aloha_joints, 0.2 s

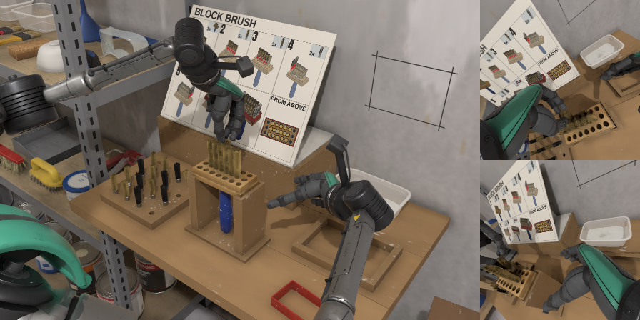R joints 57 47 -44 76 -71 55 -158, 615 -166 146, -19 86 -47, 98 13 -17, 96, tips 15 -12 123, 21 106 124, 4 106 125, -12 107 122, -28 104 102. L joints 90 7 -61 71 46 -98 57, 603 -22 229, -15 -2 -99, -98 -10 15, 12, tips 15 -33 124, 23 -61 126, 6 -60 125, -10 -40 63, -21 -40 57. Torso joints 230. Base. Camera -27 -575 692, 66 54 -53, 63 -78 -1
[1.566, 0.125, -1.073, 1.245, 0.808, -1.718, 1.000, 0.13, 0.015, -0.033, 0.124, 0.023, -0.061, 0.126, 0.006, -0.060, 0.125, -0.010, -0.040, 0.063, -0.021, -0.040, 0.057, 1.001, 0.819, -0.762, 1.323, -1.233, 0.955, -2.752, 1.00, 0.015, -0.012, 0.123, 0.021, 0.106, 0.124, 0.004, 0.106, 0.125, -0.012, 0.107, 0.122, -0.028, 0.104, 0.102, 0.230, 0.000, 0.000, 0.000]

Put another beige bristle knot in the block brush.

[1.580, 0.118, -1.065, 1.232, 0.813, -1.727, 0.992, 0.13, 0.015, -0.033, 0.124, 0.023, -0.061, 0.125, 0.006, -0.060, 0.125, -0.010, -0.040, 0.065, -0.021, -0.039, 0.058, 1.001, 0.819, -0.762, 1.323, -1.233, 0.955, -2.751, 1.00, 0.015, -0.012, 0.123, 0.021, 0.106, 0.124, 0.004, 0.106, 0.125, -0.013, 0.107, 0.122, -0.028, 0.104, 0.102, 0.230, 0.000, 0.000, 0.000]
